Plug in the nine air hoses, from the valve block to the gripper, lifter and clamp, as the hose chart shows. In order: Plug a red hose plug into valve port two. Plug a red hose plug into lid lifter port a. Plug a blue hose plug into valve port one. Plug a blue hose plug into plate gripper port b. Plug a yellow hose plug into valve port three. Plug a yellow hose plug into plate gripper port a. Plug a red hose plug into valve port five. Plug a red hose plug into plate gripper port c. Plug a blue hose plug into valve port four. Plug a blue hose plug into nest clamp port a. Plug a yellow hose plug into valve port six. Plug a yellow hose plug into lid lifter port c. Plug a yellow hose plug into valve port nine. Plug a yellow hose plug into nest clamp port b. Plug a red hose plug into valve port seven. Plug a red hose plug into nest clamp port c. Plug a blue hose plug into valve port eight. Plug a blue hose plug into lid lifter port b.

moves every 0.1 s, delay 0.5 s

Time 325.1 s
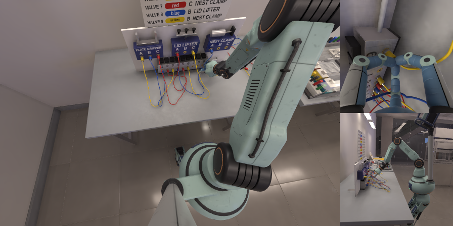C568 R562657392477571567494568427000t500491632i508501635m493501635e564535312 E491568

Rt500491501i507507497m492507497
Rt500489502i510509498m489509498
Rt500492501i511510500m488509500
Ri506505501m494504501
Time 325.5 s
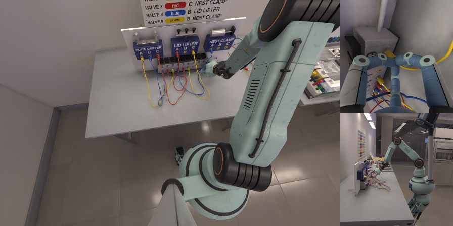C568 R562657392477571567494568427000t500491632i508501635m493501635e564535312 E491568

Ri502502501
hold
Ri499499500
R500500501
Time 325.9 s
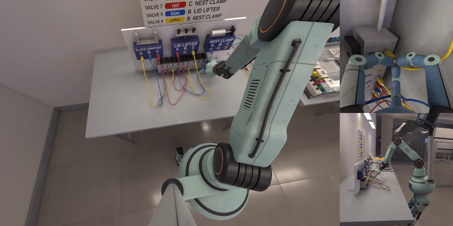C568 R562657392477571567494567426013t500484632i512506632m488506632e564535312 E491568

hold
hold
R500499499
R500497498
R501494496
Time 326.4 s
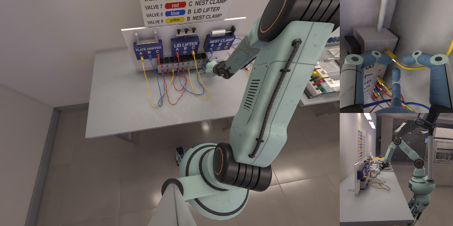C568 R562657392477571567494568427025t500480632i518510633m482510633e564535312 E491568

R501492494
R502490492
R502490490
R501493493
hold
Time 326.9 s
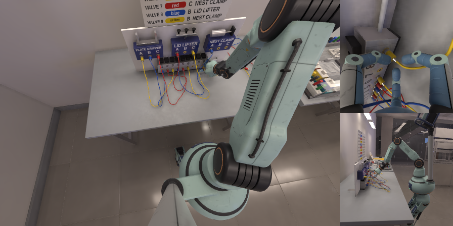C568 R562656392477571567494568427024t500480632i517510633m482510633e564535311 E491568

hold
R501494493
R503488484
R505484475499500500500
